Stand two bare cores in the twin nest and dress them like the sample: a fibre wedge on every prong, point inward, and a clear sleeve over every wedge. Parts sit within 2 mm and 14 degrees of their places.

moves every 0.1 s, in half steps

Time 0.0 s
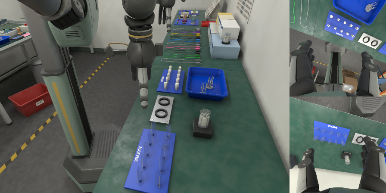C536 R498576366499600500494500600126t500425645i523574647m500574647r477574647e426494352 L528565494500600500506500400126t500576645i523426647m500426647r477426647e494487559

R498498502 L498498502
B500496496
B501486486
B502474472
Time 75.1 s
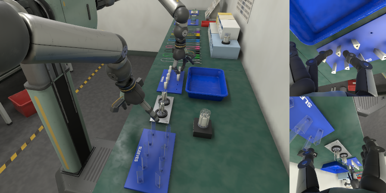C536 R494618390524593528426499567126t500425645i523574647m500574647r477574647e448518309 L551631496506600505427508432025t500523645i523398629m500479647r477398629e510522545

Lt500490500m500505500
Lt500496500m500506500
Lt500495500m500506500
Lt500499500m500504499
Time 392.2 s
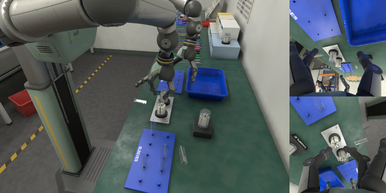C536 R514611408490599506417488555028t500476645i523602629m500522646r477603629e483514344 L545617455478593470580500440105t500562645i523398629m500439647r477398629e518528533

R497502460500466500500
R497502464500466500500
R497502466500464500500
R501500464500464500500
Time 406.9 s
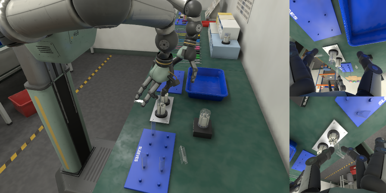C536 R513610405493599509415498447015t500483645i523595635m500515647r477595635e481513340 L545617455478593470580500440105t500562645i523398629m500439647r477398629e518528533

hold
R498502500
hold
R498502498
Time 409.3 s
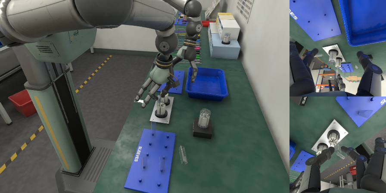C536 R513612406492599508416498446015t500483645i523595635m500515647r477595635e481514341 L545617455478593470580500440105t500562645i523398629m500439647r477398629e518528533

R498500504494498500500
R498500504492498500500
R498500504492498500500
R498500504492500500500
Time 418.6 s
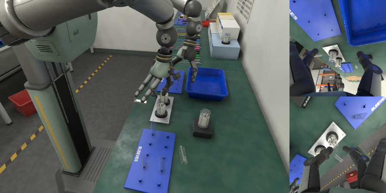C536 R513611407490599491419487443026t500477645i523602630m500522647r477602630e487507356 L545617455478593470580500440105t500562645i523398629m500439647r477398629e518527533

R489498476500474500500
R487502472502468500500
R489502474502464500500
R493502478500464500500
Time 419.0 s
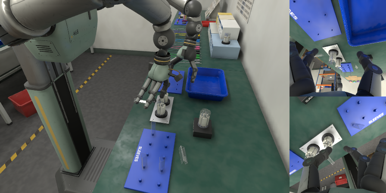C536 R511611403492599490433488427030t500475645i523602630m500523647r477602630e485505353 L545617455478593470580500440105t500562645i523398629m500439647r477398629e518527533

R493502480500464500500
R493502482500464500500
R491502482500464500500
R491504482500464500500
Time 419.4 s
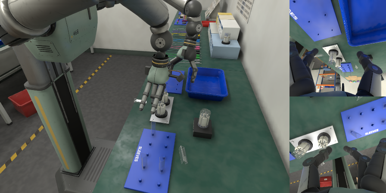C536 R511612399495599488456487411030t500475645i523602630m500523647r477602630e483503351 L545617455478593470580500440105t500562645i523398629m500439647r477398629e518527533

R491502484500464500500e494490496
R493502484500464500500
R491502482500464500500
R491504482502466500500
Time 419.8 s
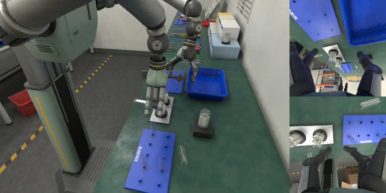C536 R509613394499599488485488402030t500475645i523602630m500523647r477602630e482501349 L545617455478593470580500440105t500562645i523398629m500439647r477398629e518527533

R491504484502466500500
R491504484500464500500
R493502484500464500500
R493500484500464500500e490490492
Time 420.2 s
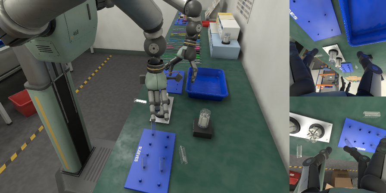C536 R508614391502599488512488401030t500475645i523602630m500523647r477602630e480500346 L545617455478593470580500440105t500562645i523398629m500439647r477398629e518527533

R491500484500464500500
R491500484502464500500
R491502484502464500500
R493502484500466500500
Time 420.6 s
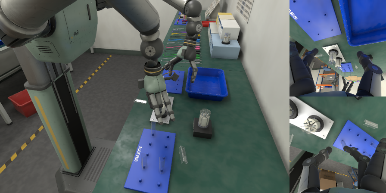C536 R507615388504599490536489407030t500475645i523602630m500523647r477602630e477498343 L545617455478593470580500440105t500562645i523398629m500439647r477398629e518528533

R493502484500466500500
R493504480500466500500e489508476
R489508472500468500500e485522461
R487512466500474500500
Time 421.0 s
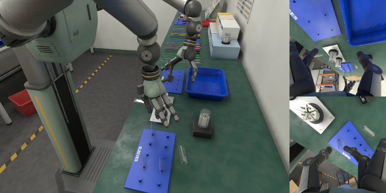C536 R506616382507599491560489421030t500475645i523602630m500523647r477602630e474500338 L545617455478593470580500440105t500562645i523398629m500439647r477398629e518528533

R487512468502482500500
R489508476500488500500
R494502488500494500500
hold
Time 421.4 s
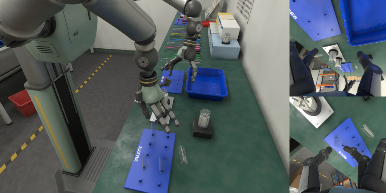C536 R504618378507599493566489426030t500475645i523602630m500523647r477602630e471501333 L545617455478593470580500440105t500562645i523398629m500439647r477398629e518528533

hold
hold
hold
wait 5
R498510500
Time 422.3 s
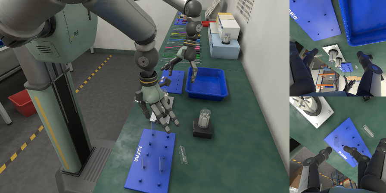C536 R505618378507599492566489426030t500475645i523602630m500523647r477602630e471501333 L545617455478593470580500440105t500562645i523398629m500439647r477398629e518528533

R500520500500502498500e512528496
R502522500500504498500e512536492
R500520500
R500514500e506522498
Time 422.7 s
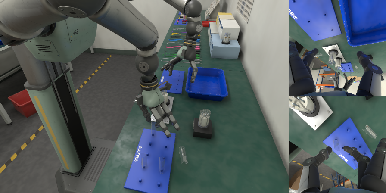C536 R505623378508599492565489424030t500475645i523602630m500523647r477602630e473507332 L545617455478593470580500440105t500562645i523398629m500439647r477398629e518527532

R498510500500500500500
R498510498
R498510498
R498506500
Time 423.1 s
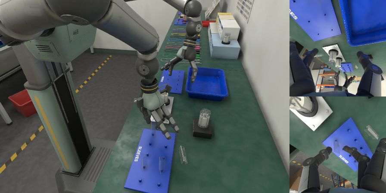C536 R505625378508599492565489424030t500475645i523602630m500523647r477602630e474509332 L545617455478593470580500440105t500562645i523398629m500439647r477398629e518527532

hold
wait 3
Rt500504500m500496500
Rt500506500m500494500
hold
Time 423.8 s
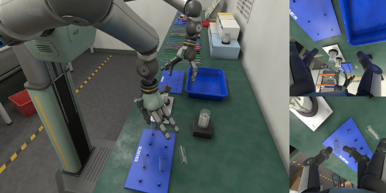C536 R505625378508599492565489424025t500478645i523602630m500521647r477602630e474509332 L545617455478593470580500440105t500562645i523398629m500439647r477398629e518527532

Rt500506500m500494500
Rt500506500m500494500
Rt500506500m500494500
Rt500501499m500497499
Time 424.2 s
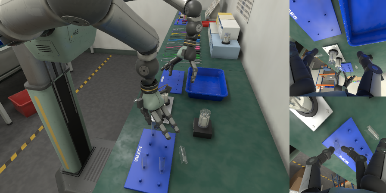C536 R505625378508599492565489424015t500483646i523602630m500516648r477602630e474509332 L545617455478593470580500440105t500562645i523398629m500439647r477398629e518527532

Rt500502499i500499501m500495498r500499501
R498500500i500498502r500498502
Ri500497503m500496498r500497502
Rr500497502
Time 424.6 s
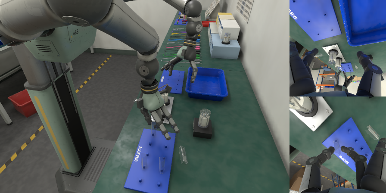C536 R505626378508599492565489424015t500482645i523601631m500515647r477600631e474509332 L545617455478593470580500440105t500562645i523398629m500439647r477398629e518527532

hold
Ri500499501r500497503
hold
hold
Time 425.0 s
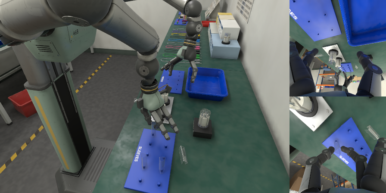C536 R505626378508599492565489424015t500482645i523599632m500515647r477598633e474510332 L545617455478593470580500440105t500562645i523398629m500439647r477398629e518527532

Rr500500499
hold
hold
hold
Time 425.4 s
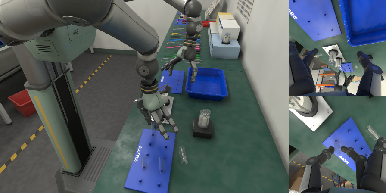C536 R505626378508599492565489424015t500482645i523599633m500515647r477593637e474510332 L545617455478593470580500440105t500562645i523398629m500439647r477398629e518527532

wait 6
R498496500
R498494498
R498490498
R498490500
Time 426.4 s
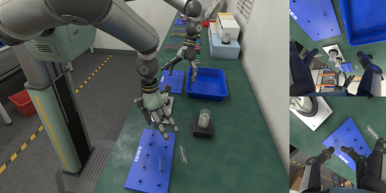C536 R505625378508599492565489424015t500482645i523599633m500515647r477593637e474509331 L545617455478593470580500440105t500562645i523398629m500439647r477398629e518527532

R498488500
R498488500
R498488500
R496486500
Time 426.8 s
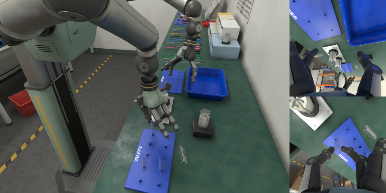C536 R505622378508599492565489424015t500482645i523599633m500515647r477593637e473507331 L545617455478593470580500440105t500562645i523398629m500439647r477398629e518527532

R496484500
R498482500
R498482500
R500478500
